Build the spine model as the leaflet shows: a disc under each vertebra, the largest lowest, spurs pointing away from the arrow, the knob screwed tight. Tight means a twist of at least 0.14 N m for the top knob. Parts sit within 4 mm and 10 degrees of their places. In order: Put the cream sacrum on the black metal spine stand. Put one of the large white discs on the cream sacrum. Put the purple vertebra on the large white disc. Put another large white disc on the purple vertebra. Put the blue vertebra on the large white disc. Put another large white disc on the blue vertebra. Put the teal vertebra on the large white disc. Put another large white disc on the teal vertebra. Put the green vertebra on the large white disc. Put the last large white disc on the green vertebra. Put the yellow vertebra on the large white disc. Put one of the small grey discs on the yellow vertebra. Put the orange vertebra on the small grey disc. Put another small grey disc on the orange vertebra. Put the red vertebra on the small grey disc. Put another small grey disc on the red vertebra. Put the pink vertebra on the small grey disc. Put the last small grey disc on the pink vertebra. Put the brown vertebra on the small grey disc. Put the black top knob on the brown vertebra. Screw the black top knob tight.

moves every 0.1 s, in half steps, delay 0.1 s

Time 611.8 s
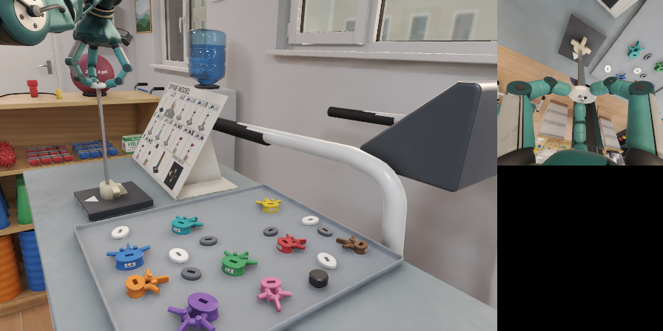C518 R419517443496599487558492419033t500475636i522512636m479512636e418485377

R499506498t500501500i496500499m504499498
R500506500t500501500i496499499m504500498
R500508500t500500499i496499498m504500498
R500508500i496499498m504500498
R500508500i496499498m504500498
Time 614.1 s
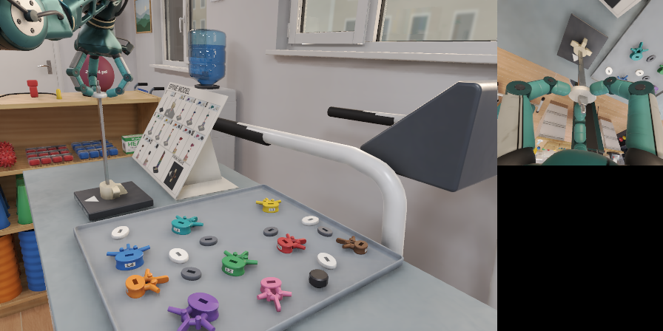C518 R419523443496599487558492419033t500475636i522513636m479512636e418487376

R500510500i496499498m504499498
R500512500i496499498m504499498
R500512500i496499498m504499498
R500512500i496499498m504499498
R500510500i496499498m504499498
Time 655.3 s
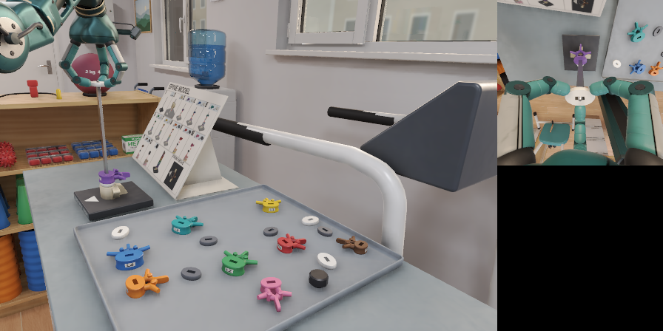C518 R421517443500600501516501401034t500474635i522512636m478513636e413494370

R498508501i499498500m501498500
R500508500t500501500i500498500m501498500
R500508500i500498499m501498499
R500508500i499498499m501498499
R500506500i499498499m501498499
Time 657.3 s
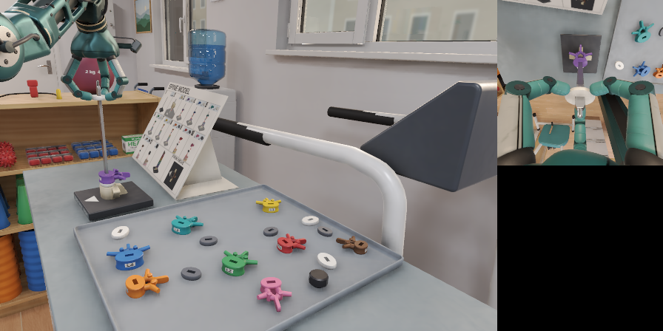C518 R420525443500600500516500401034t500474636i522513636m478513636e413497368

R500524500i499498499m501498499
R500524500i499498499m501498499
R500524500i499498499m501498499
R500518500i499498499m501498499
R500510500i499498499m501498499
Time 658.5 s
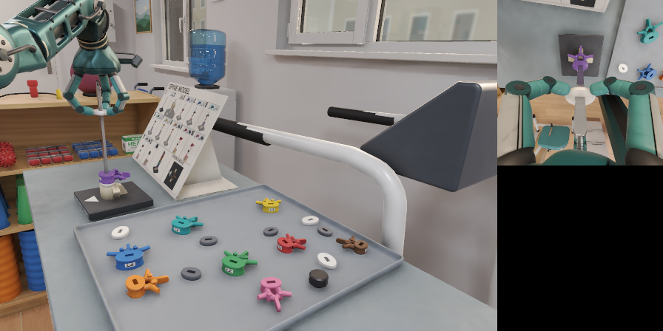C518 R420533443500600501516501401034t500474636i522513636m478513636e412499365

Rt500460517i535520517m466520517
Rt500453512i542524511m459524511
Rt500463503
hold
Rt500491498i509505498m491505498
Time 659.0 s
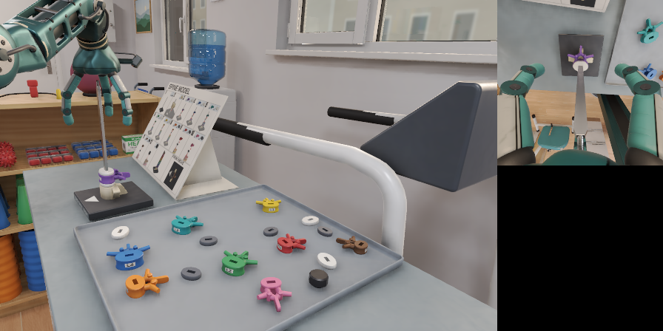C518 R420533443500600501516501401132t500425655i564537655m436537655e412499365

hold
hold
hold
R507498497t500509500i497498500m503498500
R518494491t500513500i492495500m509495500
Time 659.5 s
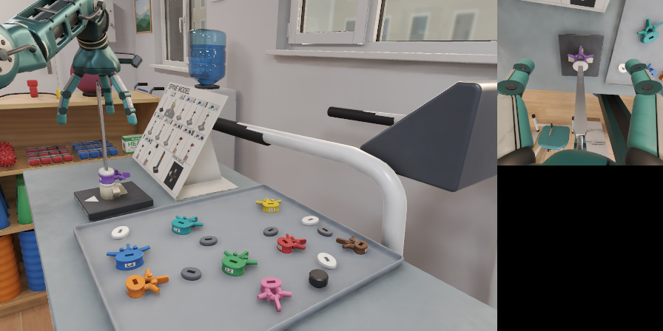C518 R420533443500600501516501401148t500416653i573542653m428542653e412499365

R539488483t500512500i491495500m510494500
R558486478t500508499i491495499m509495499
R572494470t500505499i492495499m509495499
R578506464500498500500t500504500i491495500m510495500
R573524455500492500500t500505500i490494500m511494500
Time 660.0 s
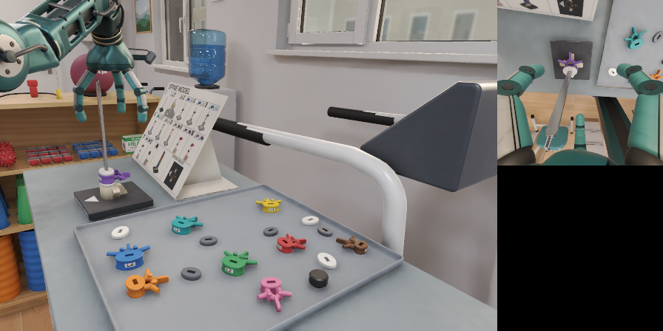C518 R430530440500600501516501401124t500431652i561535653m439535653e418500363

R559540452500486500500t500506500i490494500m511494500
R541554446499480498500t500508500i490494500m510494500
R529560442499476498500t500508500i490494500m510494500
R521564436500472500500t500508500i490494500m511494500
R517564433500470500500t500508500i490494500m510494500
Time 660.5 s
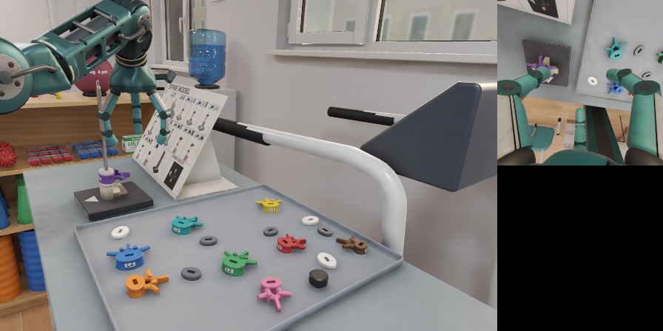C518 R446541425501600501530501405092t500441652i546526653m456526652e423506352

R517558432500470500500t500508500i490494500m510494500
R518552429501468497500t500509500i490494500m504498500
R517550427501466497500t500512500i495497500m504497500
R513548427501464497500t500512500i496498500m503498500
R513546427501464497500t500508500i499499500m501500500
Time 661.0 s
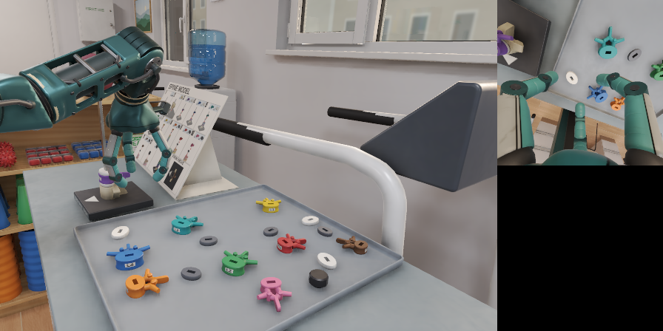C518 R450556407501600502556501417064t500454652i532518653m467519652e422513338

R511546427501464497500t500502500i493496499m506496499
R510544432501466497500t500501500i499499500m501499500
R510542436500466496500t500502500i498499500m502499500
R508538443500464496500t500505499i497498499m504498499
R507534450499466496500t500501500i501501500m499500500
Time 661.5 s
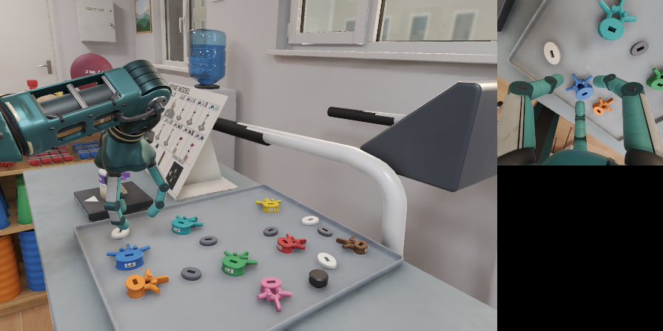C518 R453568388503600505580501440053t500462652i528516652m471517652e419516328

R506528459499468498500t500502500i502501500
R504522466499472498500
R502514478499480498500
R501508487499490498500
R502504493
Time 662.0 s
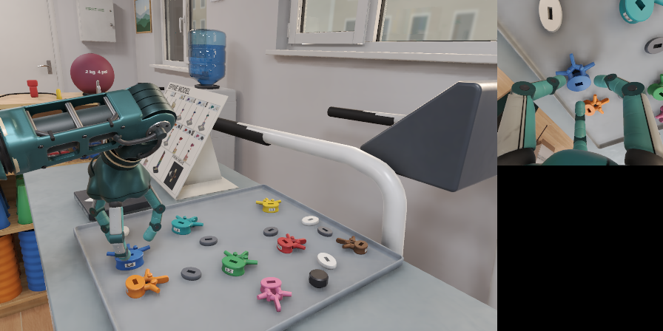C518 R455575378504600506593499463052t500465652i529517652m471517652e419517325

R500502496498498501500
R500500500
R501498502500500500500
hold
hold
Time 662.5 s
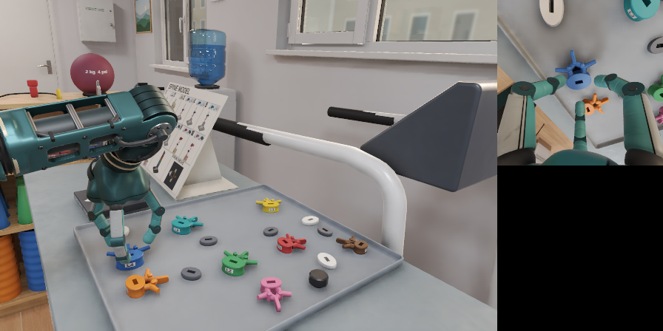C518 R455576377504600506594498465052t500466652i530517652m471517652e419517325

hold
R499502498500498500500
R500504500500494500500
R500506500500490500500
R500508500497486499500
R500508500497484499500
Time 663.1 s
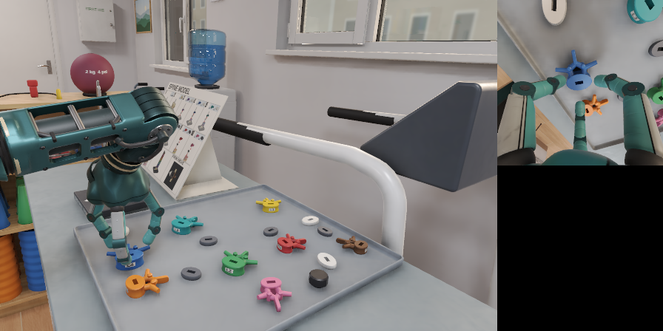C518 R455576377504600506595498469052t500466652i530517652m471517652e419517325

R500510500498486501500
R500510500498488501500
R500512500498490501500
R500510500496492501500
R500510500497494503500
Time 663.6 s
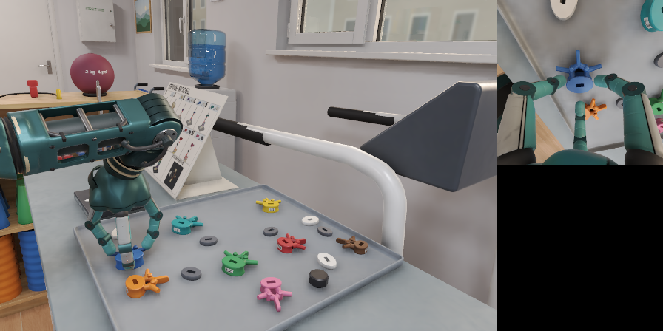C518 R455579377503600504598498481052t500466652i530517652m471517652e421516327

R500510500497496503500
R500512500496498501500
R501510502
R501510502498500501500
R500508500497500503500
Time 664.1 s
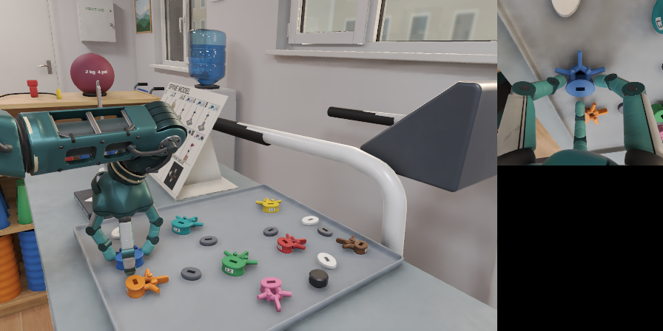C518 R455582377501600502599499484052t500466652i530517652m471517652e423515329

R500508500
hold
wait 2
Rt500501500i498499500m501499500
Rt500504500i496498500m504498500
hold
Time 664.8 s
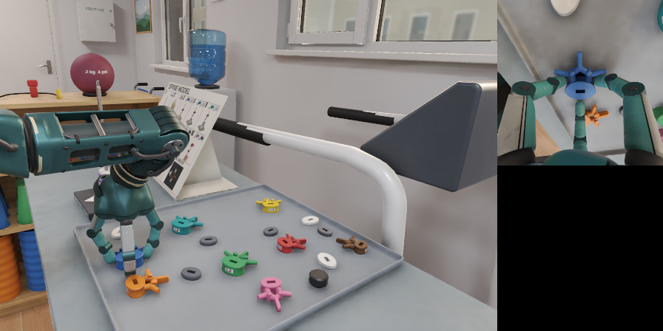C518 R455583377500600500599500484051t500466652i530517652m471517652e424514330

Rt500504500i496498500m504498500
Rt500504500i496498500m504498500
Rt500504500i496498500m504498500
Rt500504500i496498500m504498500
Rt500499500i500500499m504498500
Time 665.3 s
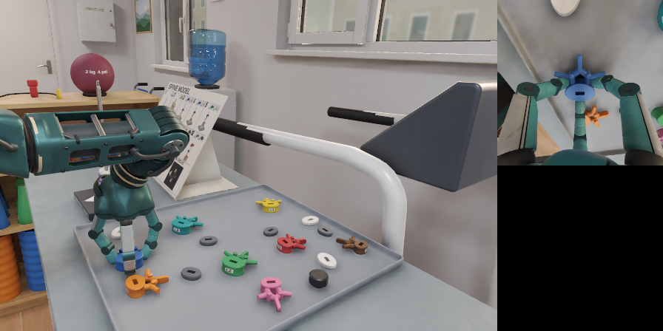C518 R455583377500600500599500484040t500471652i525514653m476514652e424514330

hold
Rm504498501
Rm504498500
Ri501500500m504498500
Rt500503499i497499499m503498498
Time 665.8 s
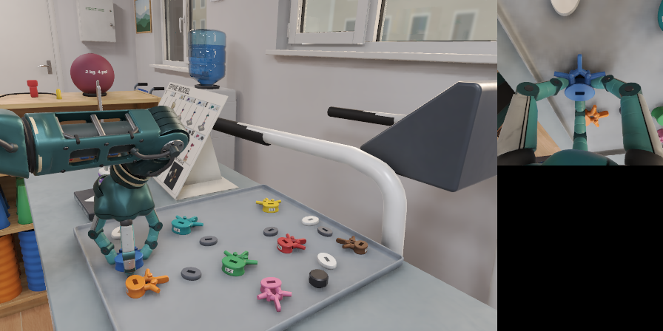C518 R455583377500600500599500484038t500470652i525515652m481511653e424514330

Rt500506498i494496498m506497497
hold
Rt500504499i495497499m504497498
Rt500503499i497498499m503498498
hold
hold
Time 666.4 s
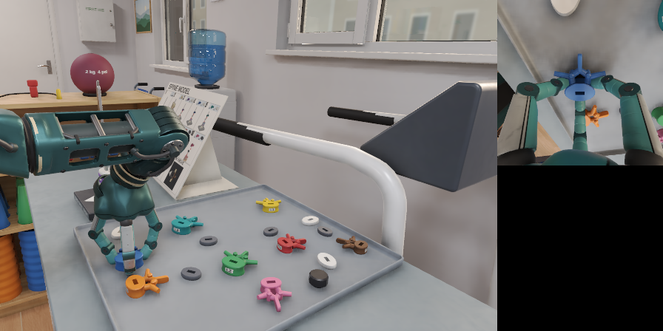C518 R455583377500600500599500484036t500471652i525514652m481511652e424514330

R500492500502502499500
R500482500505506496500
R500470500507514495500
R498464501507520495500
R498464505506528498500
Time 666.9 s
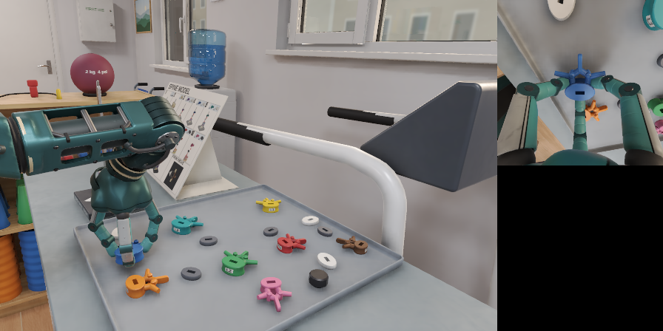C518 R455579378502600504597499477036t500471652i525514652m481511652e422516328

R498464511504534499500i496498499m505498499
R499458515503536501500t500504499i495497498m505497498
R500452517503534501500i494497498m506497498
R497446520501534502500t500502499i497499499m504498498
R494442524501534502500i497499499
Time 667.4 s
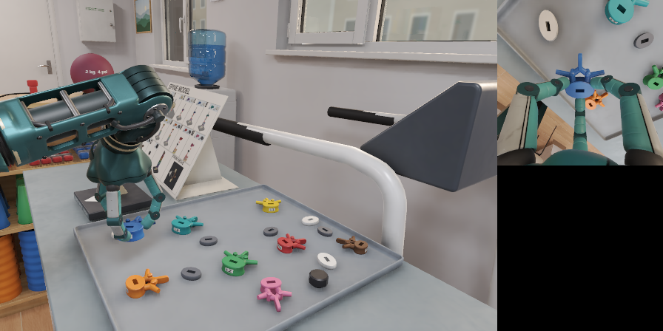C518 R454568381504600506586499449035t500472652i524514652m481511652e418517325

R491438531501536504500i497499499
R488434535501536504500i496499499m505498498
R484428538501534502500t500503500i496498499
R481424541499534503500t500504499i495498498m506497498
R480424542499532503500i494498498m506497498
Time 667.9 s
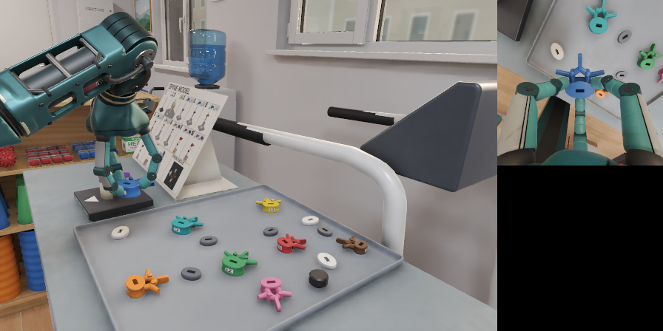C518 R451550390504600505565501424036t500471652i524514652m481511652e419516328

R476422543499530503500t500503499i495499499m505497498
R474424544497528503500i496499499
R472426545498524505500i496500500m504498499
R469428548498522505500t500502500i496499499
R468432551499522503500i496499499
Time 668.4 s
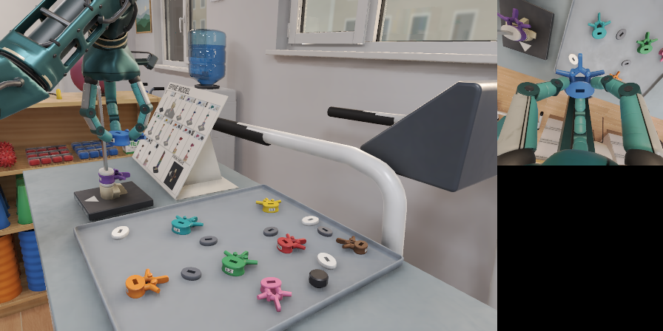C518 R445530401501600502544501410036t500472652i524514652m481511652e422512339

R465434554498520501500i496499498m505498498
R463436555498518501500i496500499
R464438557499516503500i496500499
R463440561501514502500i496500499
R462446564500514500500i496500499
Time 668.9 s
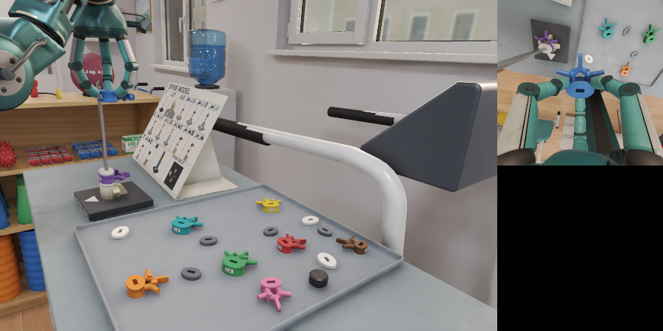C518 R435513416500600500528500404036t500471652i524514652m481511652e422504355

R459456567500514500500i496500499
R455470573502514499500i496500499
R454484575502512499500i496500499
R458498569502510499500t500503499i496499499
R464510558502508499500i495499498m505497498
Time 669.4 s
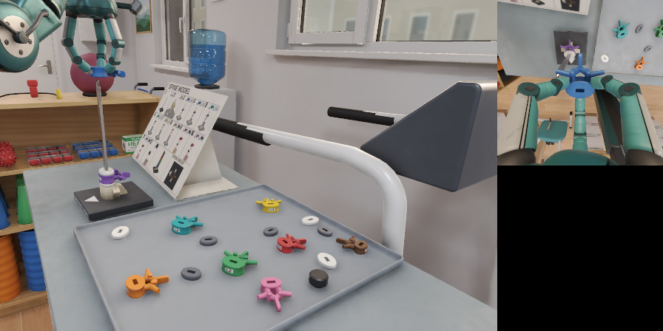C518 R424504435500600500516500401036t500471652i524514652m481511652e417494370

R477514541t500504498i494499498m506497498
R490514523i494499498
R497508510t500503499i495500499
Rt500502499i496500499m505498498
Ri496500499
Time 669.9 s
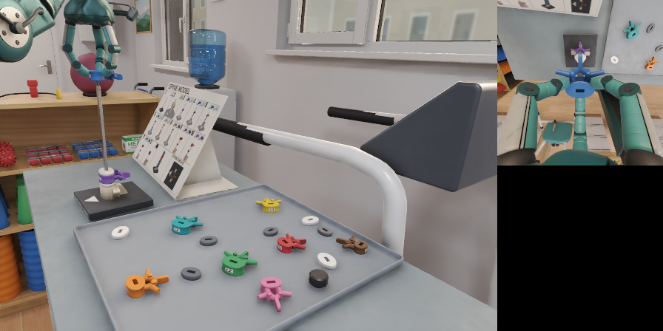C518 R420507443500600501513501401035t500472652i524514652m481511652e413491374

Ri496500499
Ri496500499
Ri496500499
Ri496500499
Ri496500499
Ri496500499
Ri496500499
Ri496500499
Ri496500499
R502500499i496500499
R502502499i496500499
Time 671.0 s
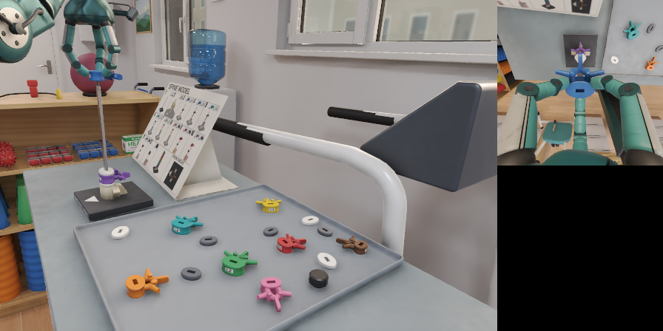C518 R420507443500600501514501401036t500471652i524514652m481511652e413491374

R502502499i496500499
R502504499t500502500i496500499
Ri496500499
R500504500i496500499
R500504500i497500499
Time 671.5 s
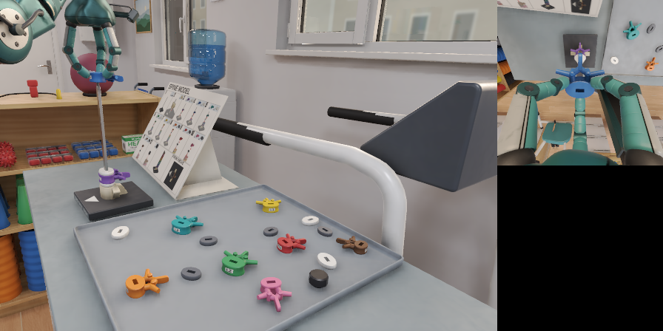C518 R420508442500600501514501401036t500471652i524514652m481511652e413491373

R500506500t500503499i497500499
R500504500i496500499
R500504500i496500499
R500506500i496500499
R500506500i496500499
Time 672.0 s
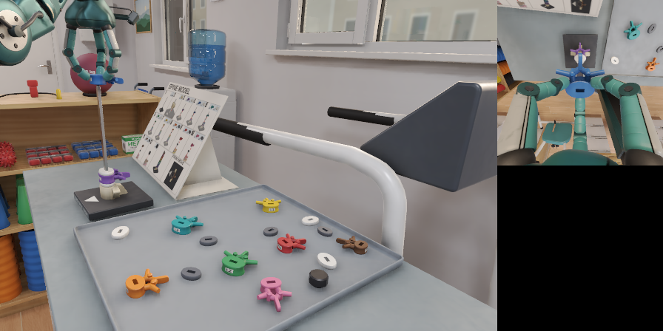C518 R420509442500600501514501401036t500471652i524514652m481511652e413492373

R500504500i496500499
Ri496500499
Ri496500499
Ri496500499
Ri496500499
Ri496500499
Ri496500499
Ri496500499
Ri496500499
R502502499i496500499
R502504499i496500499
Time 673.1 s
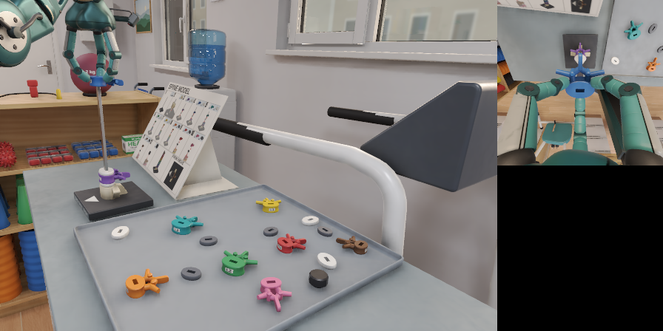C518 R420510443500600501514501401036t500471652i524514652m481511652e413492372

R502506499i496500499
R500508500i496500499
R500508500i496500499
R500508500i496500499
R500508500i496500499
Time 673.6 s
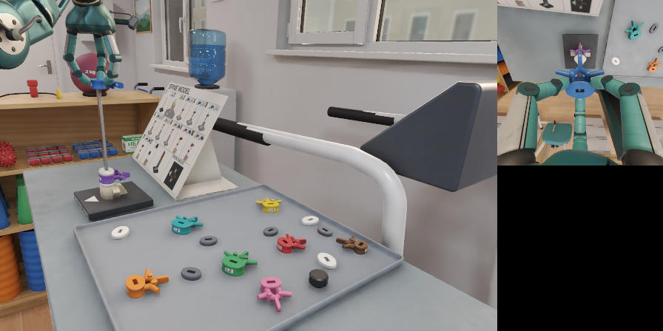C518 R420512442500600501514501401036t500471652i524514652m481511652e413493372

R502506499i496500499
R502506499i496500499
R500506500i496500499
R500508500i496500499m505497498
Ri495500499
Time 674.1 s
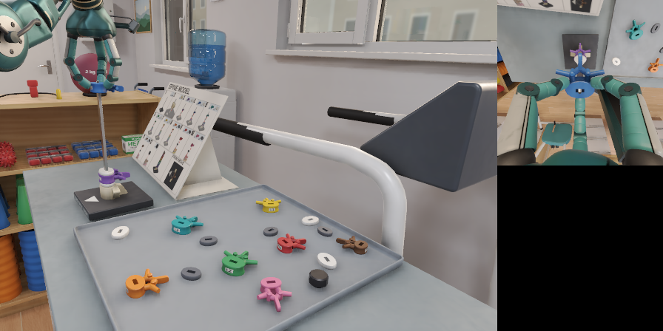C518 R420514442500600501514501401036t500471652i524514652m481511652e413494371

Ri495500499
Ri495500499
Ri496500499
Ri496500499
R500504500i496500499
R502508499i496500499
R502516499i496500499
R502522499i496500499
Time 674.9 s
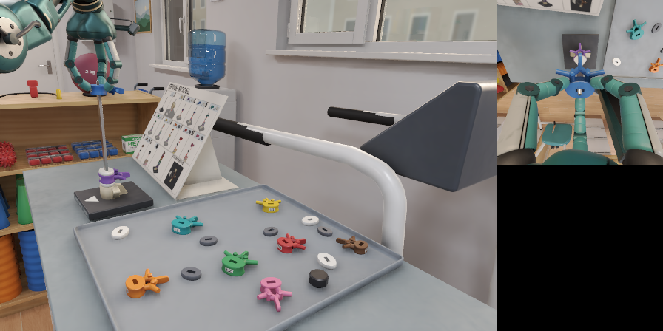C518 R420515442500600501514501401036t500471652i524514652m481511652e413494370

R502526499i496500499
R503526501i496500499
R502526499i496500499
R502526499i496500499m504498498
R500526500i496500499m505497498
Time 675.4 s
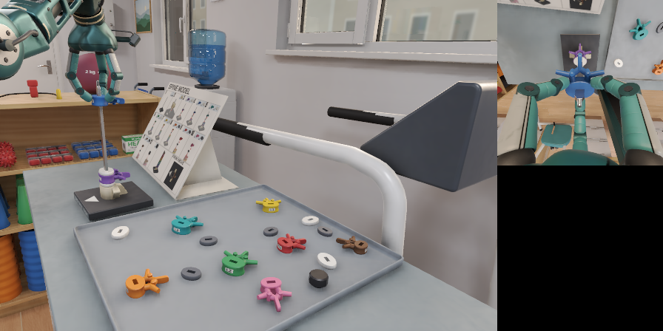C518 R420522442500600501514501401036t500472652i524514652m481511652e412497368

R500526500i496500499
R500524500i496500499
R500524500i496500499
R500526500i496500499
R500524500i496500499
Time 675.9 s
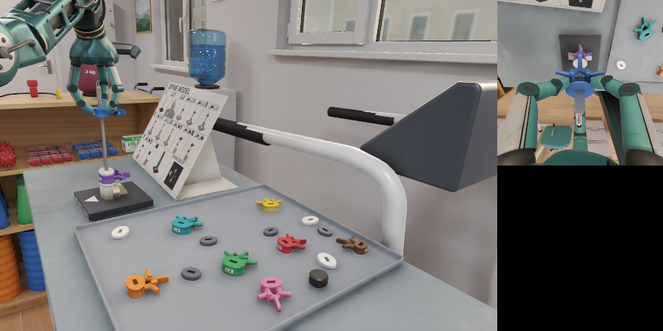C518 R420528442500600501514501401036t500472652i524514652m481511652e412499366

R500518500i496500499
R500510500i496500499
R500506500i496500499
Ri496500499
R502500499i496500499
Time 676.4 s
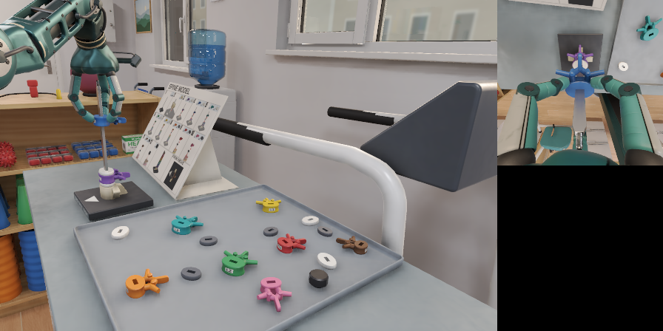C518 R420532443500600501514501401036t500472652i524514652m481511652e411500364

Ri496500499
Ri496500499
Ri496500499
Rt500499500i499501500m502499499
Rt500487504i511508504m488507504
Rt500469505i527517505m470517505
Rt500454502i542524502m455526502
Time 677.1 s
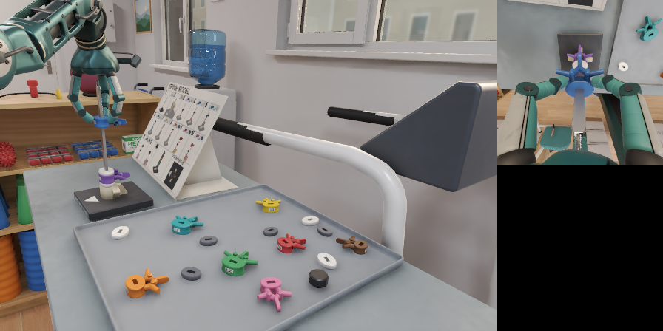C518 R420533442500600501514501401048t500465654i529517654m476514654e412500364

Rt500460498i535520498m459524498
Rt500475496i524514496m471517495
Rt500488496i512507496
Rt500494498
Rt500496499
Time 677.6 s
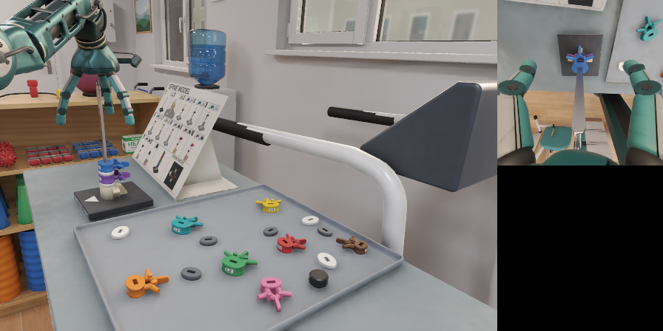C518 R420532442500600501514501401148t500417653i571541653m428542653e412500364

hold
Rm500500499
R506498498t500501500
R514494492
R533490485
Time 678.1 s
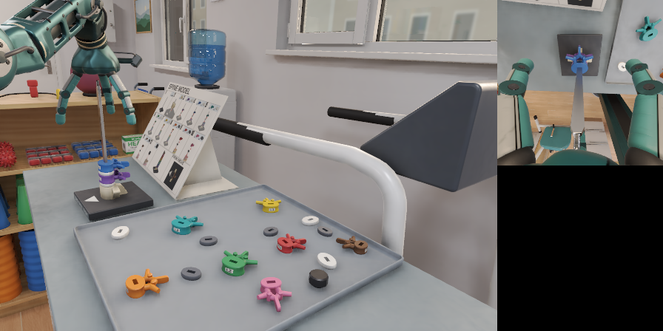C518 R421532442500600501514501401148t500415653i573542652m427542653e412500364

R552486478
R568492470
R575498467
R555502475
hold
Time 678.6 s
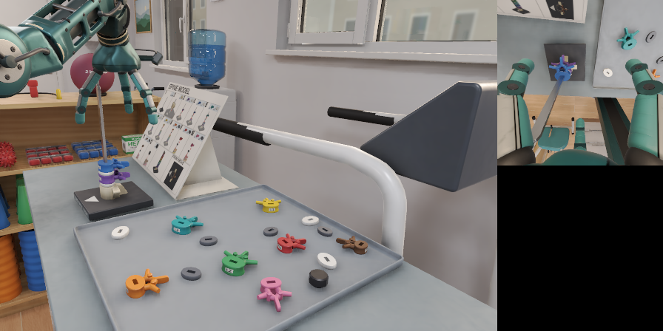C518 R436530435500600501514501401148t500415653i573542652m427542652e418501361

hold
hold
R498500501
hold
R507510491500502500500t500505500i496498500m504497500
